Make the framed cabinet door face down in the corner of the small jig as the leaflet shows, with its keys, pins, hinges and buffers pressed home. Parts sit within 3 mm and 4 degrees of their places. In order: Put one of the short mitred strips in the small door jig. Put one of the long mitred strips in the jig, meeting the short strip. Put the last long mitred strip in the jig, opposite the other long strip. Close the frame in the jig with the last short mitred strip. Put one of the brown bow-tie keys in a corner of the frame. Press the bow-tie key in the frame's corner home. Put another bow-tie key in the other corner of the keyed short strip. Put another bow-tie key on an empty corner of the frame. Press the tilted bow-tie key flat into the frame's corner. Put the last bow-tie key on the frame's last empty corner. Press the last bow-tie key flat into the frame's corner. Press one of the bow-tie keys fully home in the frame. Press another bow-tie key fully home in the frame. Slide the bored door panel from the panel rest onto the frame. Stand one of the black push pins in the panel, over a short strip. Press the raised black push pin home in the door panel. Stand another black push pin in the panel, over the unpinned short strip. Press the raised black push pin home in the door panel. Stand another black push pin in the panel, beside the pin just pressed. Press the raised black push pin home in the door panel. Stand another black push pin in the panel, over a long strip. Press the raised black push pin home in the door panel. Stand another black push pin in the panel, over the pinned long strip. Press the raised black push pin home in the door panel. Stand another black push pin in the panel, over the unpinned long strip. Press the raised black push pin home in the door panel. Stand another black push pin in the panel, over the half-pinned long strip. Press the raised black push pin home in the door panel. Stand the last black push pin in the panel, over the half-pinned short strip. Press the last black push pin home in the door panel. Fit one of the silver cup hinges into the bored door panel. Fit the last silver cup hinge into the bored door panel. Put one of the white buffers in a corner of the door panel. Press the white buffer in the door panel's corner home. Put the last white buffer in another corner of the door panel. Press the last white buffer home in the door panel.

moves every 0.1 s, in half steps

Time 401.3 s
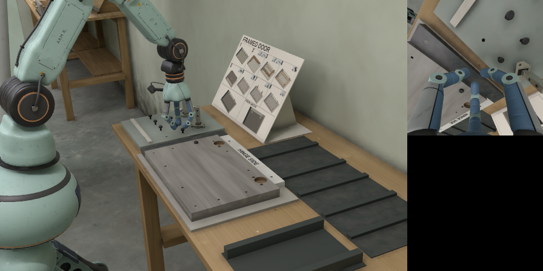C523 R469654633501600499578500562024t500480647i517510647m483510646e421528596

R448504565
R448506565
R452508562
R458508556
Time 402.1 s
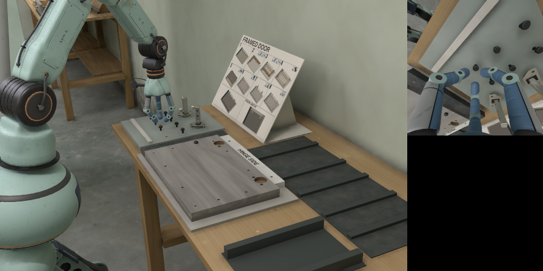C523 R452658655501600499578500562024t500480647i517510647m483510646e417531607

R497520503
R498524500
R498516500
hold
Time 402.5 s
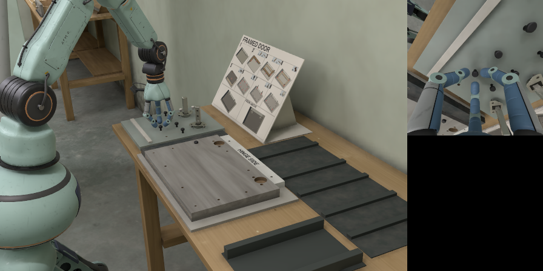C523 R451662656500600499578500562024t500480647i517510647m483510646e418533609

R500500500
hold
hold
R500502500
R500506500
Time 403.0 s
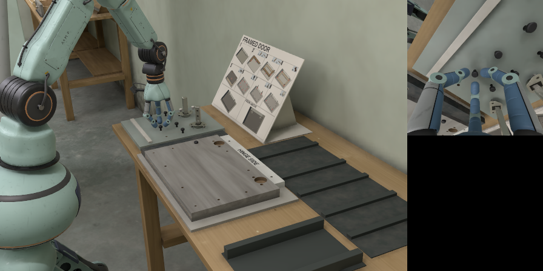C523 R451662656501600499578500562024t500480647i517510647m483510646e418533609

R500510500
R502512500
R500510500
R500508500
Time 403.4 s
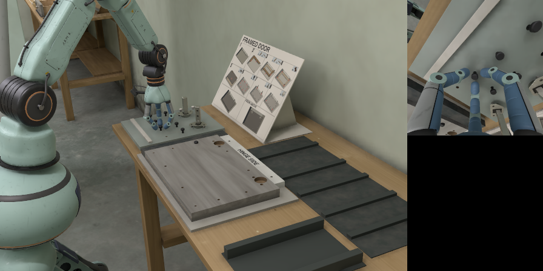C523 R451664656501600499578500562024t500480647i517510647m483510646e419535610

R500506500
R500506500
hold
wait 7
R500498498t500505500i496497500m504498500
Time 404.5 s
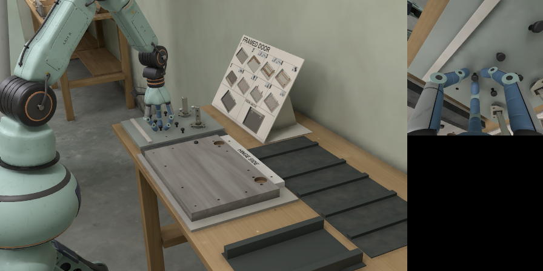C523 R451665656501600499578500562024t500480647i517510647m483510646e420535611

R501498498
R501498498t500505500i496497500m504498500
R500498500t500505500i495498500m504498500
R500498500t500505500i495498500m504498500
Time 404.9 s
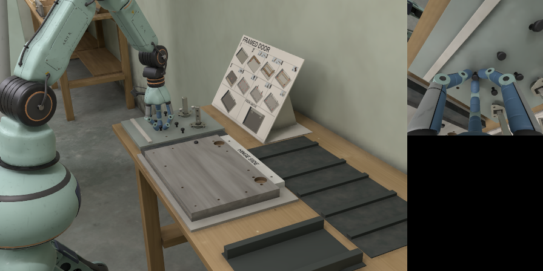C523 R451665655501600499578500562014t500486647i513507647m487508647e419535610

Rt500505500i495498500m504497500
Rt500502499i497498498m503498498
Rt500504497i493495495m507496495
Rt500507495i489494493m511494493
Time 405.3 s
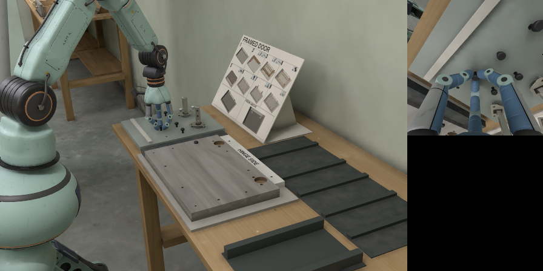C523 R451665655501600499578500562011t500487647i512507647m488507647e419535610

Ri490495494m510495495
Rm509495496
hold
Rt500506497m509495495
